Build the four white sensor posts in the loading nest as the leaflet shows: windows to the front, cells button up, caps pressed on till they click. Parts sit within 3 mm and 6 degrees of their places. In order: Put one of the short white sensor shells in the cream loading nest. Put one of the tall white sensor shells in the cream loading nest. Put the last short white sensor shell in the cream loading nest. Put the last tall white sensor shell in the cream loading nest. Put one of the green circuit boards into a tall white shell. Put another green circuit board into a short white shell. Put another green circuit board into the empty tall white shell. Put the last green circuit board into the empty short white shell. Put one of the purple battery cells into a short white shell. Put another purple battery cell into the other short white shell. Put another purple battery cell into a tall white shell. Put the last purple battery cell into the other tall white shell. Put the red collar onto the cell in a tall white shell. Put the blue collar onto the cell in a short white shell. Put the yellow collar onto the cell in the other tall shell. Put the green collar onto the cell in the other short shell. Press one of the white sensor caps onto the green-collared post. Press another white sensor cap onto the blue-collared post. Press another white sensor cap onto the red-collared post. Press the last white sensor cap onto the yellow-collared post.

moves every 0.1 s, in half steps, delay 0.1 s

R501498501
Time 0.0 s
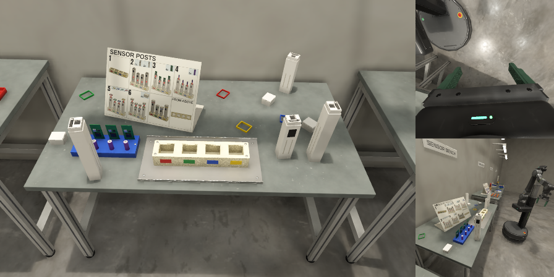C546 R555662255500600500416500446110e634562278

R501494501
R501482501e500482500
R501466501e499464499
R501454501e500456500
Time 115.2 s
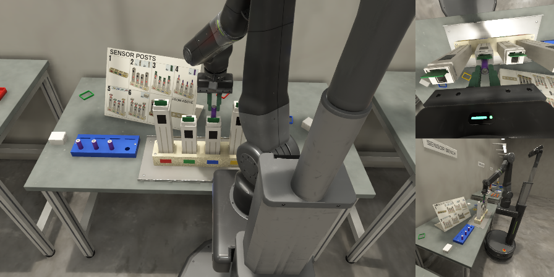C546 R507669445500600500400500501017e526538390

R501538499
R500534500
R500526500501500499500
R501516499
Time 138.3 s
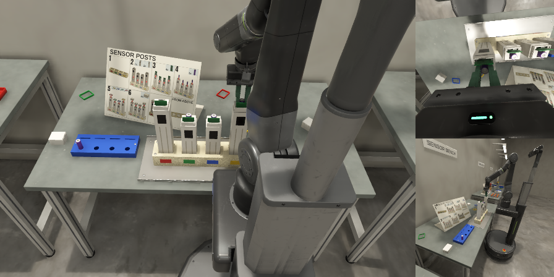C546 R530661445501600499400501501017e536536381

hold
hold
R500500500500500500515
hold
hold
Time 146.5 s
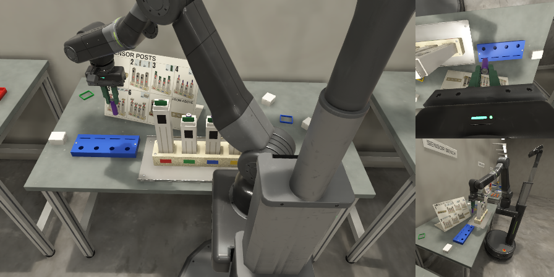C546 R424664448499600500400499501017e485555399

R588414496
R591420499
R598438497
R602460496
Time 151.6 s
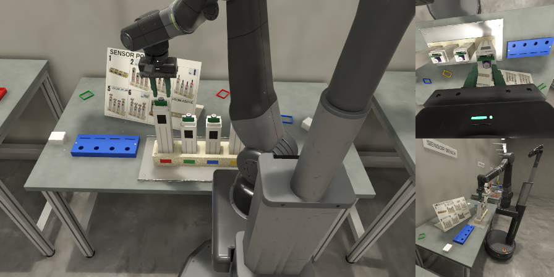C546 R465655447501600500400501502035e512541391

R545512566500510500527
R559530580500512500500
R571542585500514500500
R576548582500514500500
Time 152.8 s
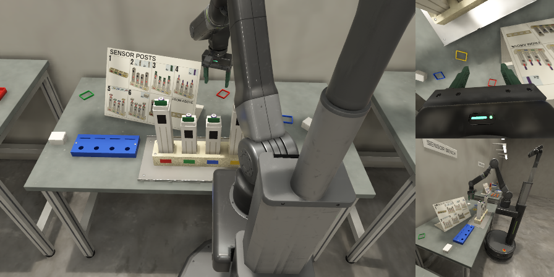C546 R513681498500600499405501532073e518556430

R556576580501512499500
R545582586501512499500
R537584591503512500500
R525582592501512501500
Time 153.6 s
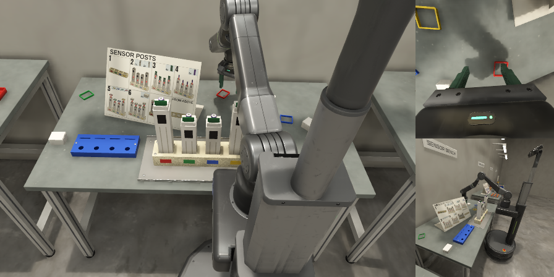C546 R527716537500600499413501549073e523593466

R482550558503506500500
R485534541501504501500
R488522527501502501500
R492512517
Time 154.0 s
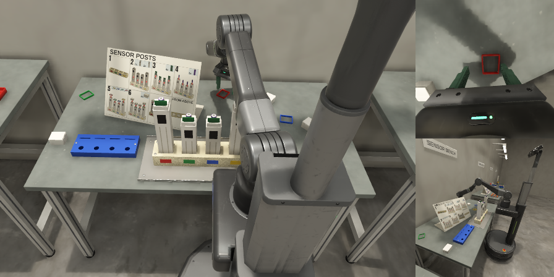C546 R524726549500600499415501553073e521613473

R495506511
hold
hold
hold
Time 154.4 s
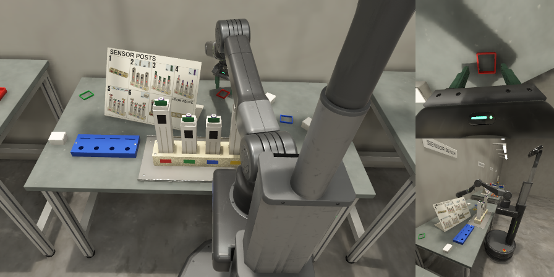C546 R523728551500600500415500553073e521617474

hold
R499498499500502500500
hold
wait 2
R499508499500504500500
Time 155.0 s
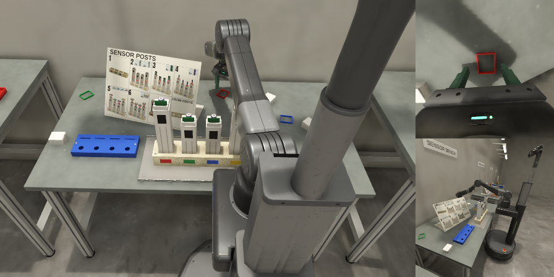C546 R523728551500600500416500554073e521617474

R493516499500508500500
R493518499500506500500
R497516497501504501463
R499512496
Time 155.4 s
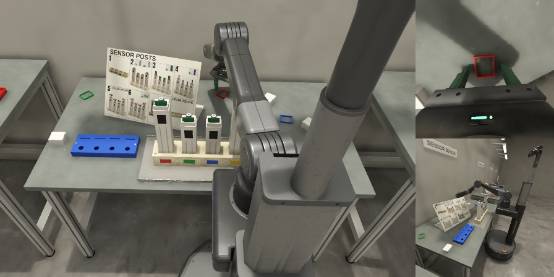C546 R522731551500600499418500557073e520619475

R500508497
hold
hold
hold
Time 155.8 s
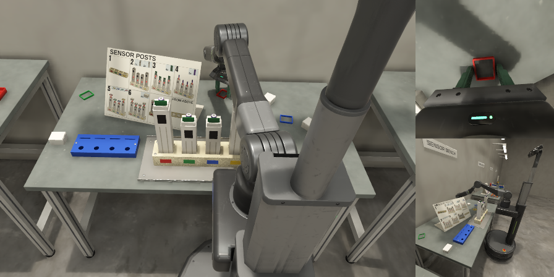C546 R522733551500600500418500558046e520621475

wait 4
R500498497
hold
R499498499
hold
hold
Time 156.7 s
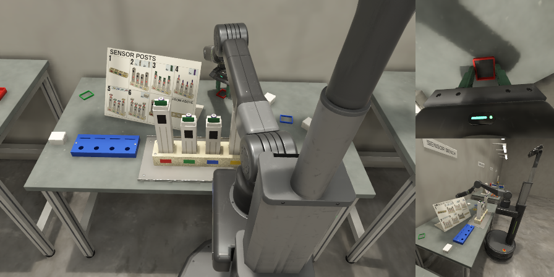C546 R521733551500600500418500558046e520621475

hold
R501478493
R504458484
R511440463
R517430436499500499500
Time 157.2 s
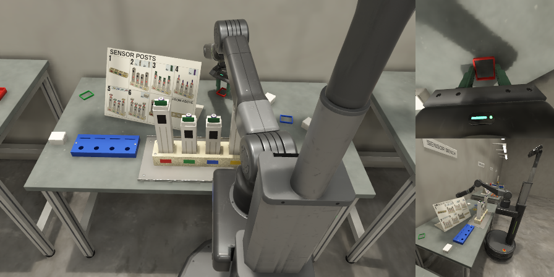C546 R522729549499600500418499558046e520616474

R517418413
R511416399
R498418393
R486424391
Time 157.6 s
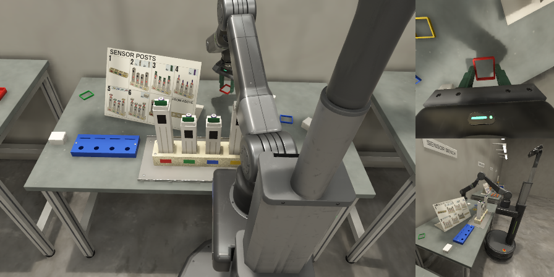C546 R525712532500600500418500558046e522590464

R470426396
R455426400499502499500
R445430407499508499500
R441432415500516497500
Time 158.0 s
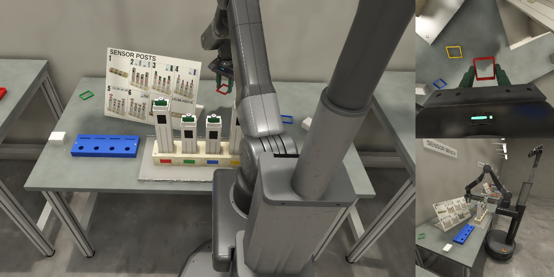C546 R518695509500600500419500558046e519568446

R432430420499526496500
R425426425497532494500
R423424425497538492500
R423424422497542492500
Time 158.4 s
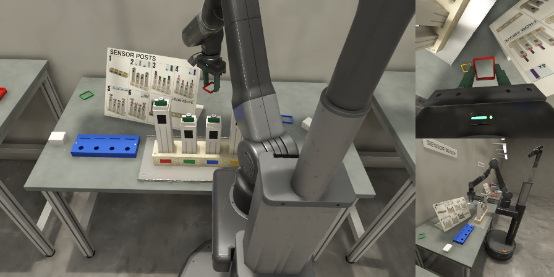C546 R504680492504600500431503572046e513555428

R423424425496542493500
R424424426496544493500
R427422423496546493500
R428424419493544493500
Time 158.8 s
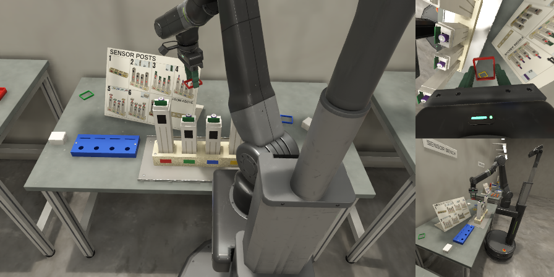C546 R486663475510599496458508590046e510548411

R431440419493540493500
R434464422494536494500
R442486424494532497500
R451504430494526497500
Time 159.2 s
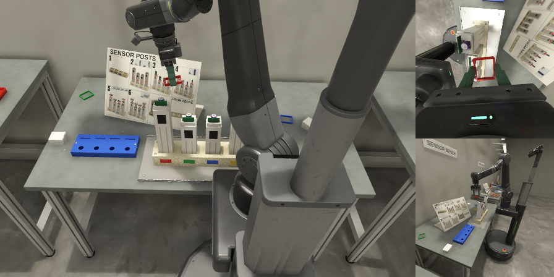C546 R471650458513599489488513598046e509544400

R468514450496516499500
R483518469497508500500
R493516485
R498512493500502500500
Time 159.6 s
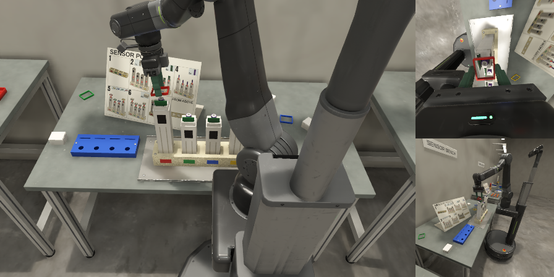C546 R463653446512598484502516599046e506544397

R501506496
hold
hold
hold
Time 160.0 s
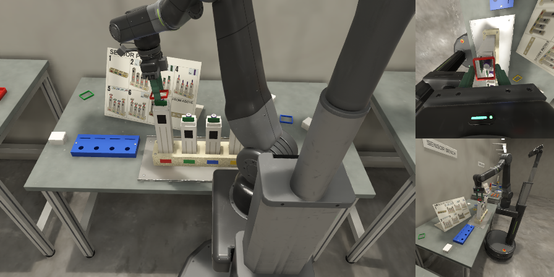C546 R462655445512598484503516599046e505544397

hold
hold
hold
hold
hold
R504500499
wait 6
R503502500
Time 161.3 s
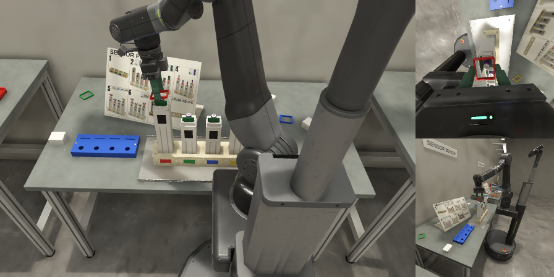C546 R463655445512598484503516599046e505544397

R503506500
R501508499
R501508499
R501510499501500499500
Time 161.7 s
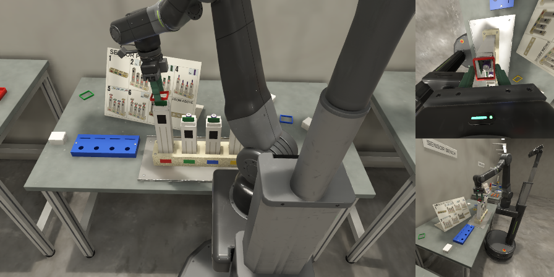C546 R463656445512598484503516599046e505545397

R501510499
R501508499
R501504499
R499504499499498499500
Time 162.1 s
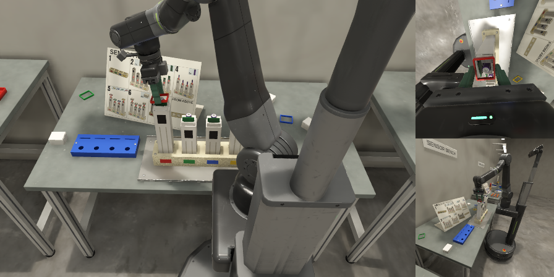C546 R462659445513598485503515599046e504545398

R500506500493496493500
R503506500490498490500
R506504497493498493500
R510500493
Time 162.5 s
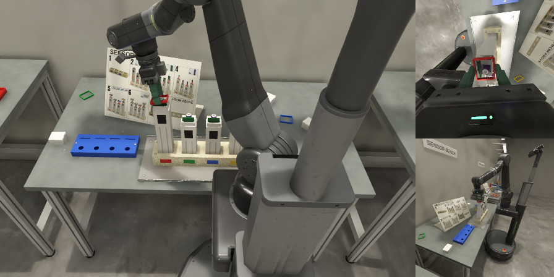C546 R462660445518596480502520598046e500547400

R508500491499500507500
R506504494500502520500
R506508497499502530500
R503506500506502525500
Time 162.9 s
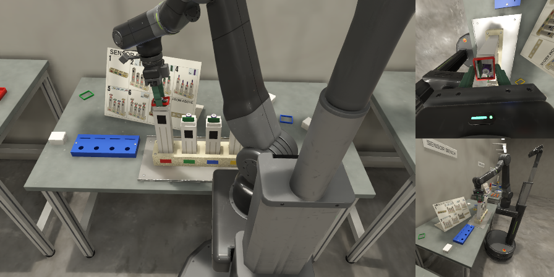C546 R463661444509597479500521598046e503546400

R500504500520504511500
R499504496525504502500
R500506497524502501500
R501510501520502500500
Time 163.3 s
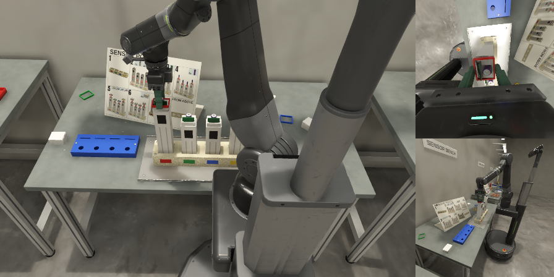C546 R463662444501600493501507600046e508543395

R504512501513500498500
R504512501
R501508501
R501502501
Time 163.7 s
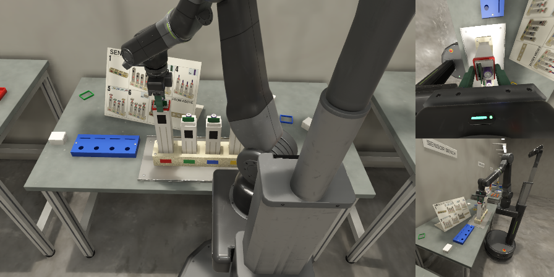C546 R463665444501600501501499600046e508543393

hold
hold
R503500500500500500514
hold
hold
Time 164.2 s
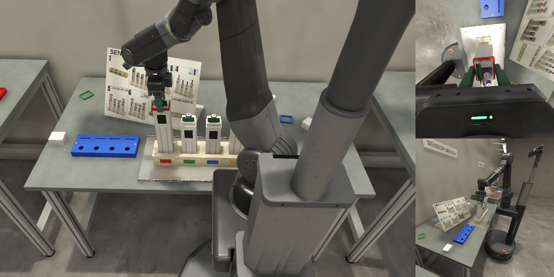C546 R463665444501600501501499600046e507543394

hold
hold
hold
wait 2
R503480500
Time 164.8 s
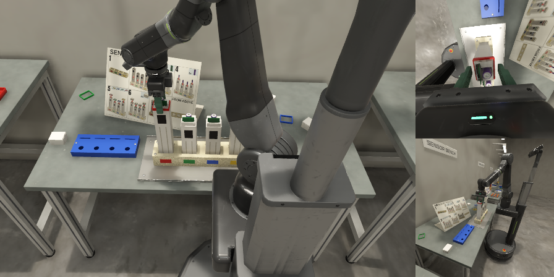C546 R463665444501600501501499600060e507543394

R503460500
R509446503
R518444507500500500513
R537464516
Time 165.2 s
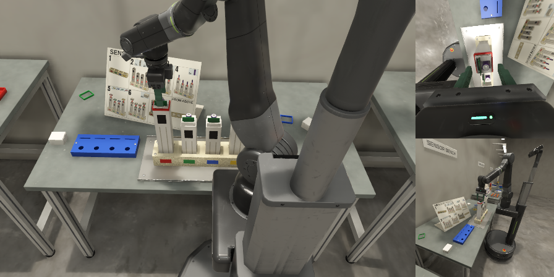C546 R464656445501600501501499600060e511541391

R557490527499502501500
R578516537499504501500
R595536542500504500500
R603548547
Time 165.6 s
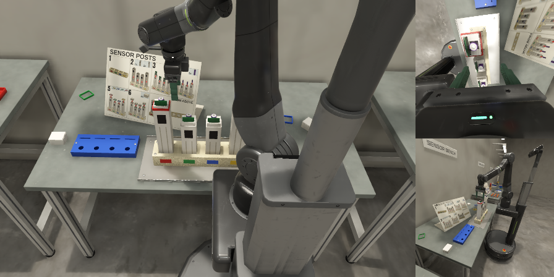C546 R478656452500600500503500600073e518540391

R604552548501504499500
R605550549
R605546552500504500500
R604552548500504500500
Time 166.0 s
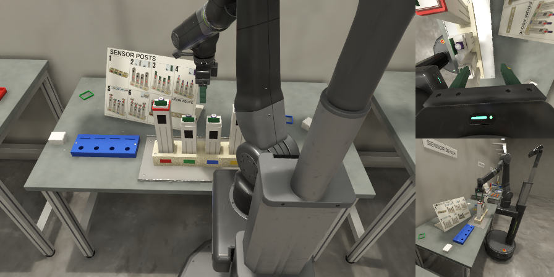C546 R501667463500600500505500600073e520541400

R601558545501504499500
R601564545
R600568547501504499500
R598568542
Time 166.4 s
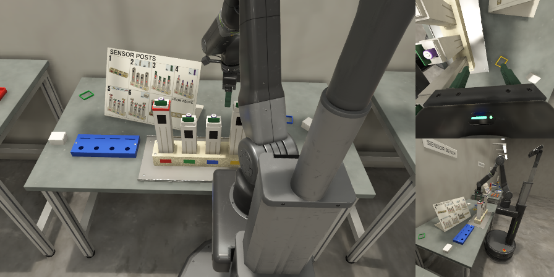C546 R524681473500600500508500600073e524546416

R597566541501504499500
R597566544
R600566547500502500500
R600566547500504500500
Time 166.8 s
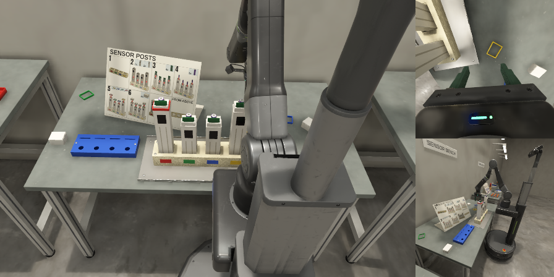C546 R546695483500600499511501599073e532556434

R600564544501504499500
R598560542501504499500
R597560544
R597564544501504499500
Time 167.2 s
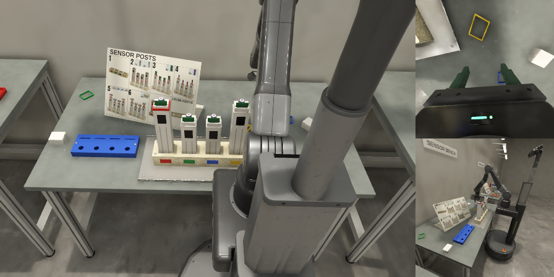C546 R568709493500600499514501599073e546569449

R597566541
R583558536501502499500
R563546527503502500500
R543532519
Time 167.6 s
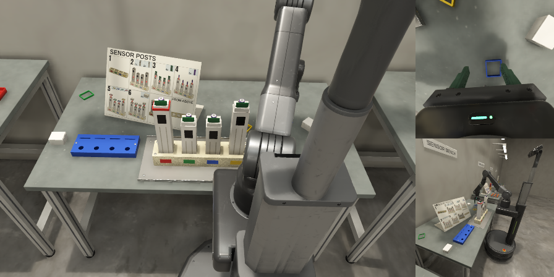C546 R588723501500600499516501599073e560584459

R527520512501502499500
R517510508
R510504507
hold
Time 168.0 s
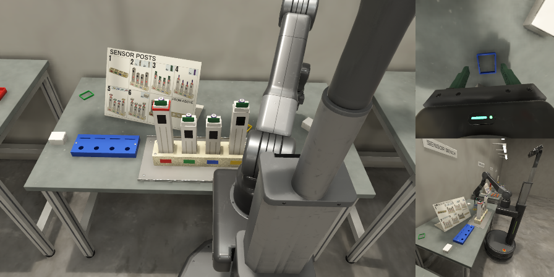C546 R594727504500600500517500599073e565591462

hold
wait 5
R496498499
hold
hold
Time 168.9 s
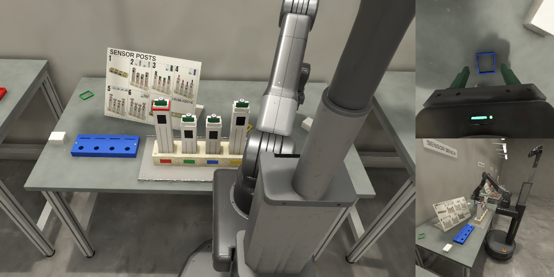C546 R594728504500600500517500599073e565591462

hold
R496508501
R494518503
R496522504
R499518501500500500463
